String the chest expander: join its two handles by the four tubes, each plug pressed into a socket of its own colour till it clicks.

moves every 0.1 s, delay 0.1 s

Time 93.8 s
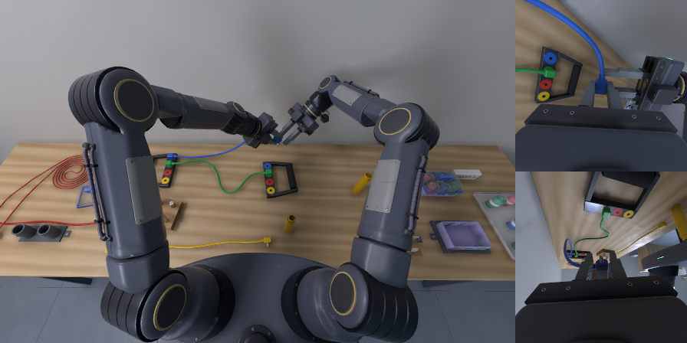C557 R520647382435571471541500409030e574580326 L516645380564571529565430529021e443552315

R522481499506495498500 L498499499497497501500
R525486490512489495500 L497499499491492503500
R529490481519483492500 L496499499485486506500
R535489474523478489500 L494499499479479509500
R539489471524474487500 L492499500476474511500
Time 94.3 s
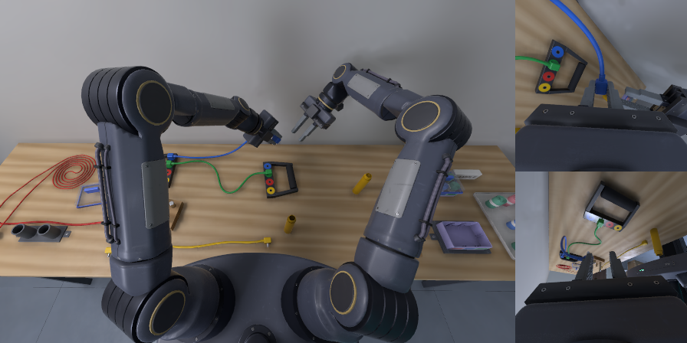C557 R534640377447581476558514420030e578570319 L515645380556579525563440549021e451550312

R539489471523471486500 L492499500477472512500
R539490471521470485500 L491500500479470513500
R538489471518469483500 L491499501481468514500
R537489472515470483500 L491500500483467515500
R535489473513471483500 L491504500484467516500
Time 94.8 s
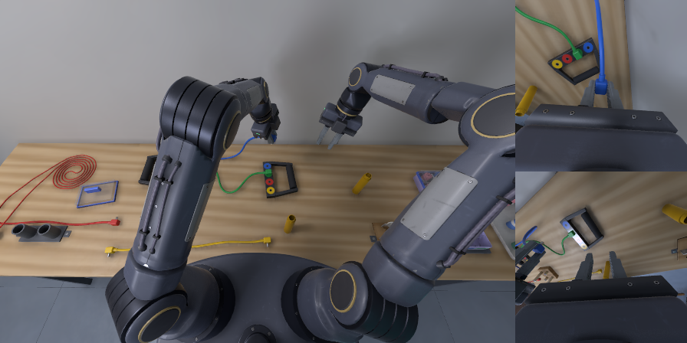C557 R552635364477597490591518462030e583550299 L511645381529595514538475589021e477551306

R528492479509477486500 L492514500488470515500
R517494486505484490500 L493528500491475513500
R508497493502492495500 L495541499495483509500
L496550499498491505500
L498548499
